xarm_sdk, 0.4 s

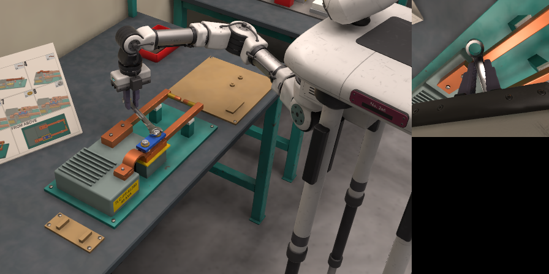R 730 241 988, 0 1 -100, -25 -97 -1, 16. Base. Camera -383 1175 2044, 51 -59 -63, -73 -68 5
arm.set_servo_cartesian([729.8, 241.5, 988.4, -179.4, 0.2, -14.6])
arm.set_gripper_position(125)
base.move(0.0, 0.0, 0.0)

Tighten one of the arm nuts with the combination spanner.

arm.set_servo_cartesian([711.7, 196.9, 988.9, -179.9, 0.4, -32.5])
arm.set_gripper_position(77)
base.move(0.1, 0.0, 0.0)
